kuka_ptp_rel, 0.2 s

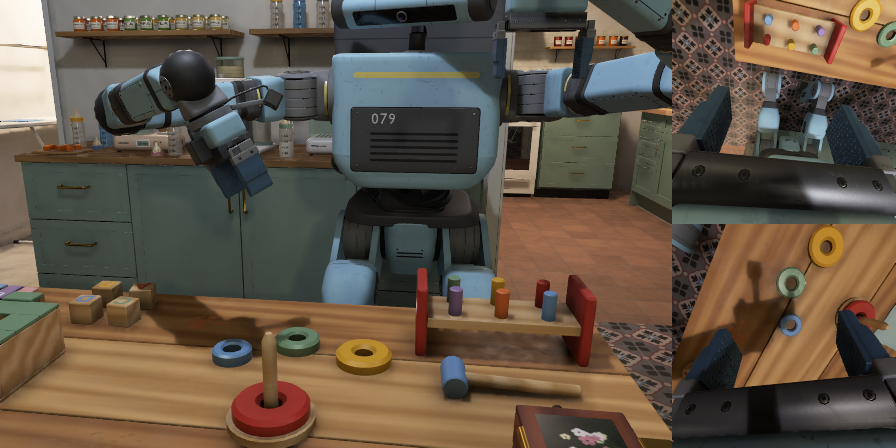R joints 85 49 -77 95 -72 85 -85, 615 -249 254, -9 42 -90, 76 61 21, 94. L joints 97 30 -68 91 -83 115 -117, 599 166 421, 0 0 -100, 0 -100 0, 94. Torso joints 203. Camera 1405 2 410, -96 -14 -26, -14 99 0

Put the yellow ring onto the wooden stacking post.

R: PTP_REL {A1 -2.92, A2 -1.37, A3 -0.10, A4 0.29, A5 -0.43, A6 -6.31, A7 7.81}
